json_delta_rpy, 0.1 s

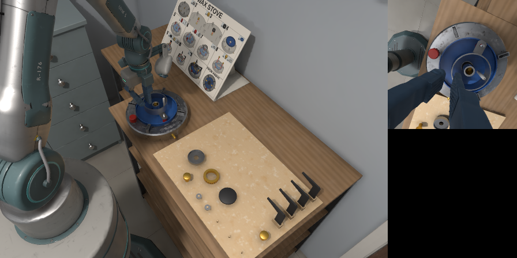R 452 181 139, 1 0 -100, 100 -7 1, 14. Camera 70 -460 893, 43 45 -78, 72 -69 -1

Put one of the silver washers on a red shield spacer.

{"arm": {"position": {"x": -3.4, "y": -9.6, "z": 2.6}, "rotation": {"roll": 0.3, "pitch": 0.4, "yaw": 3.5}, "grip": 0.27}}
